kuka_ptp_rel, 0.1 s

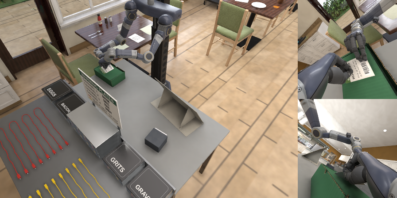R joints 36 28 -38 60 119 -81 -99, 522 -76 892, 22 87 -44, 11 42 90, 0, tips 14 43 123, 22 52 124, 5 53 124, -10 43 56, -22 42 51. L joints 7 66 -52 54 74 -75 -46, 586 -38 907, 1 -1 -100, -18 98 -1, 0, tips 16 -47 122, 25 -50 125, 6 -46 123, -10 -43 56, -22 -41 51. Torso joints 551. Base. Camera 1334 1194 2035, -49 -45 -75, -68 73 0

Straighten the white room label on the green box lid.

R: PTP_REL {A1 0.03, A2 0.02, A3 0.02, A4 -0.05, A5 0.03, A6 -0.07, A7 -0.01}
R: GRIP(0.2)
L: PTP_REL {A1 -0.13, A2 -0.73, A3 -0.31, A4 -0.31, A5 -0.20, A6 0.82, A7 -0.44}
L: GRIP(0.2)
L: SET_index({index_x 0.6, index_y -0.6, index_z 0.9})
